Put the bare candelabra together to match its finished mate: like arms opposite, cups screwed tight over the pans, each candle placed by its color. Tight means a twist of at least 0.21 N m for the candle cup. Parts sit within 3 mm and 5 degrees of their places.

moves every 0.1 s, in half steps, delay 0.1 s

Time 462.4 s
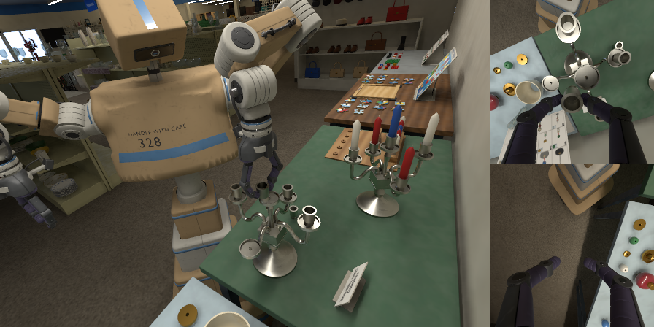C531 R360593360500600499589500454036t500473646i500526646e312514383 L497586358500600500578500562023t500520645i500480646e524507405

L460528455497472500500
L474546475499476501500
L485558486499480501500
L492562491499484501500
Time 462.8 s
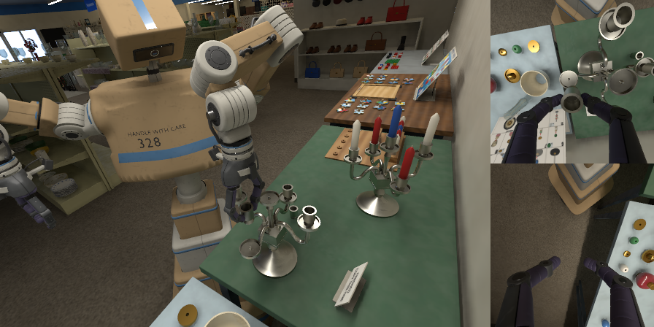C531 R359593360500600499589499454036t500473646i500526646e312514384 L489592348500600500564500577023t500520645i500480646e514512396

L495560497499488499500e498534480
L499550501499492499500e501526486
L500536503
L501524504499498501500
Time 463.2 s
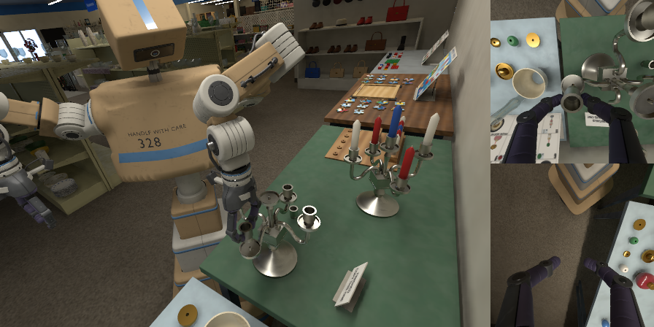C531 R360593360500600499589499454036t500473646i500526646e312514384 L487604347500600500557500582023t500520645i500480646e514519392

L501514504
L503508503
hold
hold
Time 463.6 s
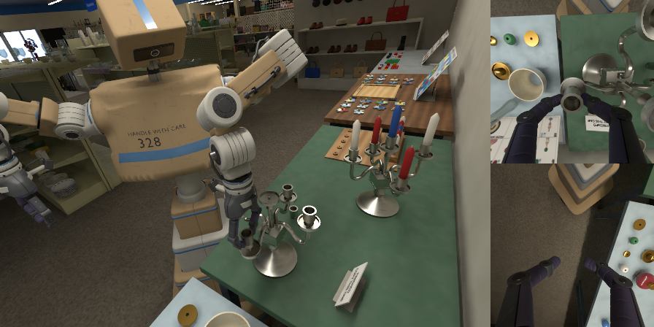C531 R360593360500600499589499454036t500473646i500526646e312514384 L487609347500600500556500583023t500520645i500480646e515522391

hold
L501500504
L503502503
L503504503
L503502503
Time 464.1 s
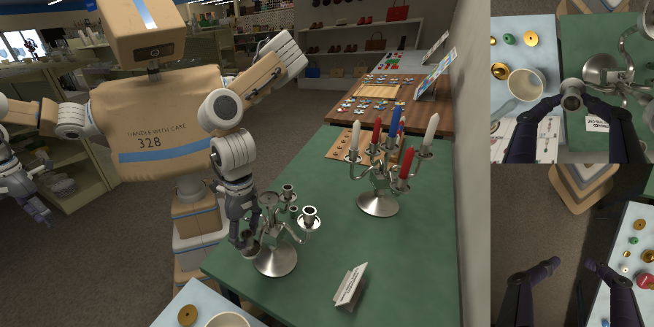C531 R360593360500600499589499454036t500473646i500526646e312514384 L487609347500600500556500583023t500520645i500480646e516522391

hold
hold
L501498504
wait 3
L503498503
L503500503
L503502503
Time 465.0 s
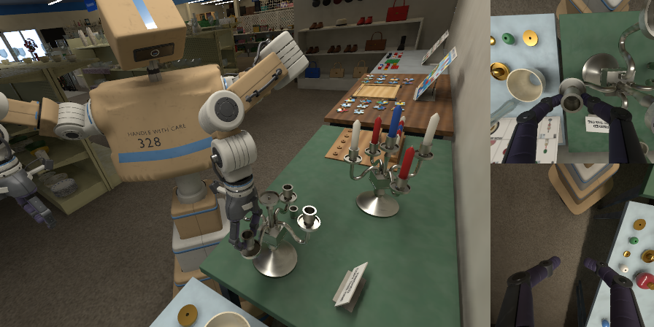C531 R360593360500600499589499454036t500473646i500526646e312514384 L487610347500600500556500583023t500520645i500480646e516522391

L503504503
L503504503
Lt500484494i500525489
L501502504
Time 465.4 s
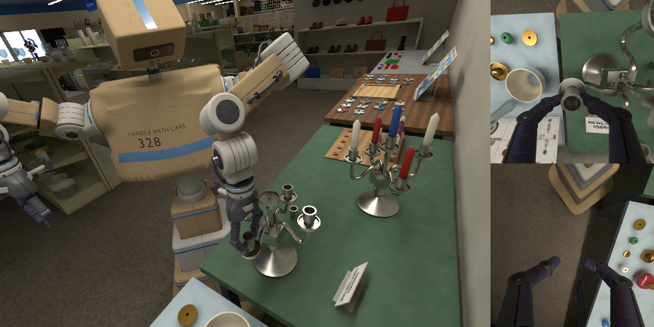C531 R360593360500600499589499454036t500473646i500526646e312514384 L488611347500600500556500583023t500520645i500480646e516523391

L501502504
L500502503
L501500501
hold
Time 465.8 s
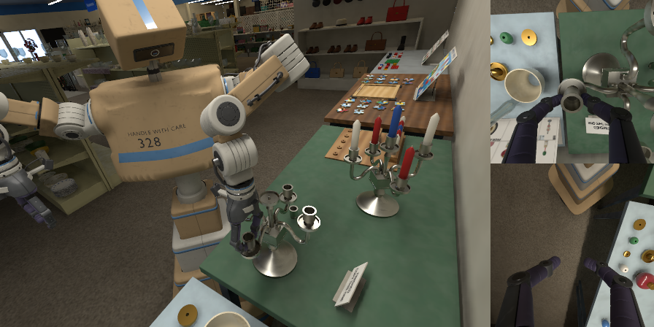C531 R360593360500600499589499454036t500473646i500526646e312514384 L488612347500600500556500583023t500520645i500480646e516524390

L501500504
L500498503
hold
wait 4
L501498501500508500500t500486495i500522490
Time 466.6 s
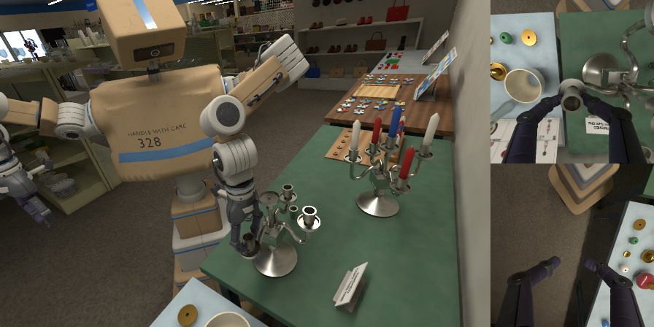C531 R360593360500600499589499454036t500473646i500526646e312514383 L487612347500600500556500583023t500520645i500480646e516524390

L501498501500524500500t500488496i500520492
L501498501500546500500i500519493
L500498503499570501500t500489497i500517494
L501498504499586501500t500490497i500516494
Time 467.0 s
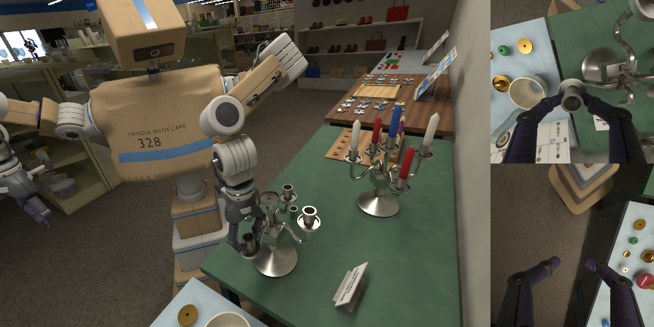C531 R360593360500600499589499454036t500473646i500526646e312514383 L487612347500600500573500568023t500520646i500481646e516523390

L503498503500594500500
L503500503500596500500
L503500503500592500500i500515495
L503498503499592501500t500491497
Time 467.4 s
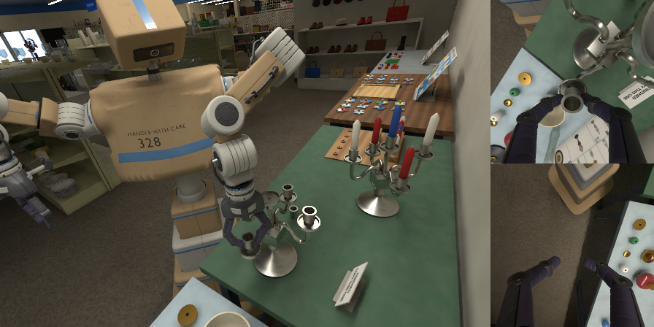C531 R359593360500600499589499454036t500473646i500526646e312514383 L487612347500600500600500508023t500521646i500480646e514521391

L503498503499594501500
L503498503499592499500
L501498504499594499500
L501500504500594500500
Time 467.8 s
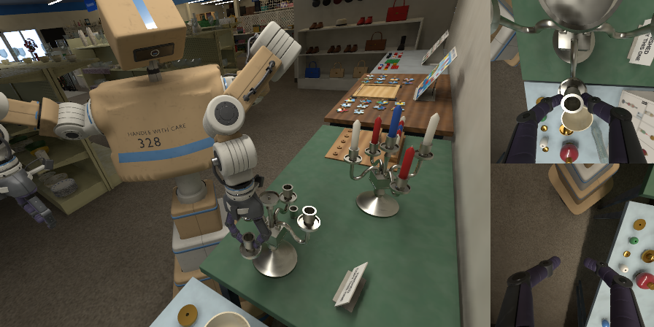C531 R360593360500600499589499454036t500473646i500526646e312514383 L488612346500600500583500444024t500521646i500480646e512518392

L503498503500594500500
L503498503500592500500
L503498503499594501500
L503498503499594501500
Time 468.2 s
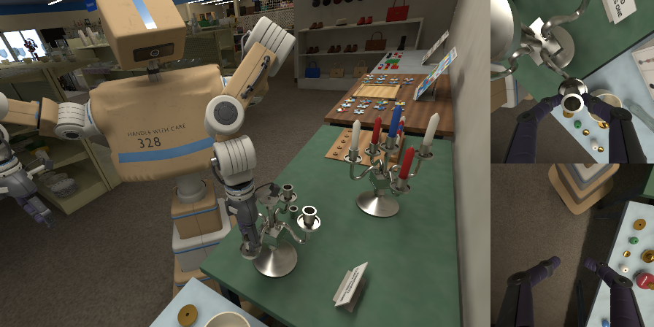C531 R360593360500600499589499454036t500473646i500526646e312514383 L488612346500600500531500405024t500521646i500480646e510515393

L503500503497594500500
L501498501499592499500
L501498501500594500500
L501498501500594500500
